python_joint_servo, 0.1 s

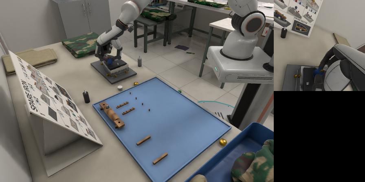R joints -5 32 94 6 20 -20, 763 96 81, 0 0 -100, 98 18 0, 9, tips 24 44 154, 25 85 156, 9 64 89, -14 60 80, -31 60 72. Torso joints 466. Base. Camera 537 955 551, 7 -79 -61, -100 -8 -2
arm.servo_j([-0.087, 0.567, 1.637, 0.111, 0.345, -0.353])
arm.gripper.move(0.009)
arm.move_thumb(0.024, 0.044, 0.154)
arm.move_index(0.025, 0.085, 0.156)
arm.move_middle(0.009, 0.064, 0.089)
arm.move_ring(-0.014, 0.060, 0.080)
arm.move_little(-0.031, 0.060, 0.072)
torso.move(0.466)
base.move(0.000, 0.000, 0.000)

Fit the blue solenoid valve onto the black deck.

arm.servo_j([-0.087, 0.576, 1.639, 0.119, 0.333, -0.355])
arm.gripper.move(0.000)
arm.move_thumb(0.026, 0.057, 0.150)
arm.move_index(0.027, 0.073, 0.151)
arm.move_ring(-0.014, 0.060, 0.079)
arm.move_little(-0.031, 0.059, 0.072)
